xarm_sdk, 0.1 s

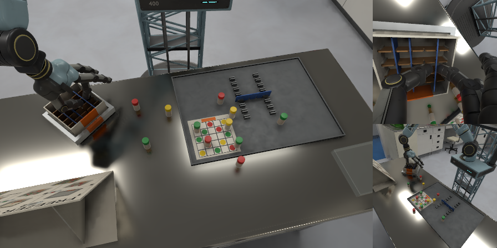R 532 -289 938, -21 17 -96, -75 61 27, 7, tips 0 -17 175, 30 95 176, 0 13 177, -30 98 175. Camera 1022 31 1583, -51 2 -86, 4 100 0
arm.set_servo_cartesian([531.7, -289.1, 938.1, 164.1, 0.1, -129.0])
arm.set_gripper_position(37)
arm.move_thumb(0.0, -16.7, 174.7)
arm.move_index(30.3, 95.0, 176.3)
arm.move_middle(0.0, 13.2, 177.4)
arm.move_ring(-30.3, 98.2, 175.4)

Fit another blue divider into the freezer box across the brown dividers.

arm.set_servo_cartesian([531.8, -289.2, 949.0, 164.2, 0.1, -129.0])
arm.set_gripper_position(67)
arm.move_thumb(0.0, -19.0, 174.8)
arm.move_index(30.3, 94.9, 176.4)
arm.move_middle(0.0, 16.2, 177.4)
arm.move_ring(-30.3, 97.6, 175.5)
